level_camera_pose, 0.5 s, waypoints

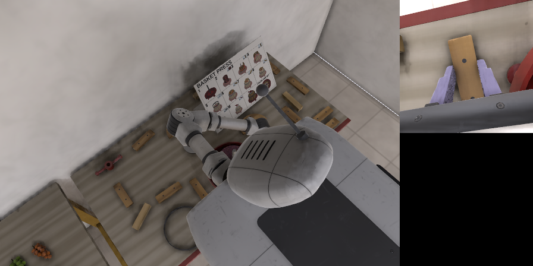R 226 1401 538, 25 93 -28, -75 0 -67, 35. Base. Camera 2147, -7 90 44, 100 8 0
R556850385525593472425500433035 B500500500

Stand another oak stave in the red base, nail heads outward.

R567828380514598487434500425029
